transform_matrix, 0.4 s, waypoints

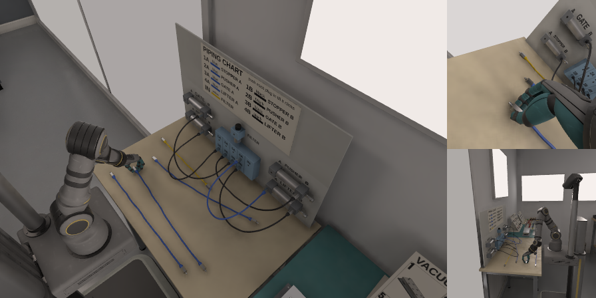R 339 203 12, -4 2 -100, 100 -6 -4, 10, tips 12 28 105, 18 51 105, 3 51 105. Base. Camera 108 -642 1058, 43 50 -75, 76 -65 1
matrix: 0.063 0.997 -0.036 0.339 0.998 -0.062 0.018 0.203 0.016 -0.037 -0.999 0.012; gripper: 0.010; thumb: 0.012 0.028 0.105; index: 0.018 0.051 0.105; middle: 0.003 0.051 0.105
base: 0.000 0.000 0.000

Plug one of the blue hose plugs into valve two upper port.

matrix: 0.062 0.997 -0.042 0.338 0.998 -0.061 0.016 0.203 0.014 -0.043 -0.999 0.011; gripper: 0.000; thumb: 0.014 0.044 0.099; index: 0.017 0.040 0.102; middle: 0.003 0.046 0.103
